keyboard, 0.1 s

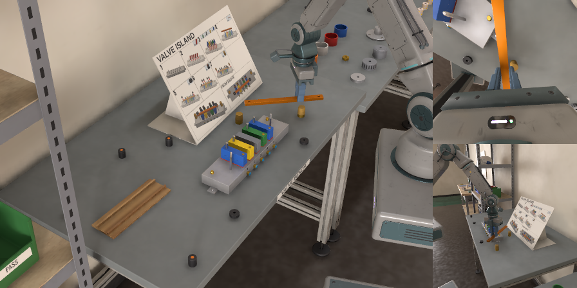R 263 1048 1591, 0 100 0, -13 0 99, 17. Base. Camera 1148, 0 62 79, 100 0 0

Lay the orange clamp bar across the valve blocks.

> a17 r9 s19 q6 x17
